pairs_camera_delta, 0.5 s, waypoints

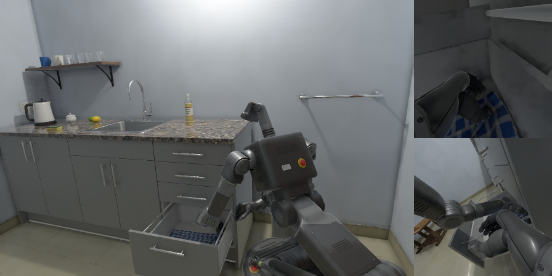R 173 442 1356, -57 54 -61, -77 -11 62, 21, tips 15 28 124, 21 64 125, 4 65 125, -12 65 122, -28 67 109. L 108 648 1659, 51 85 10, -31 29 -90, 42, tips 15 -18 124, 21 -75 126, 4 -75 125, -12 -75 121, -28 -77 109. Camera 1250, -6 -97 -24

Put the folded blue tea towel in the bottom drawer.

R: position x=+0 y=+0 z=+0 grip=+1 thumb thumb_x=+0 thumb_y=+0 thumb_z=+0 middle middle_x=+0 middle_y=+0 middle_z=+0 ring ring_x=+0 ring_y=+0 ring_z=+0 little little_x=+0 little_y=-1 little_z=+1 | L: position x=-31 y=+4 z=-1 rotation rx=+9.5 ry=-3.4 rz=+5.0 thumb thumb_x=+0 thumb_y=+0 thumb_z=+0 index index_x=+0 index_y=-1 index_z=-1 middle middle_x=+0 middle_y=-1 middle_z=+0 ring ring_x=+0 ring_y=+0 ring_z=+0 little little_x=+0 little_y=+0 little_z=+0
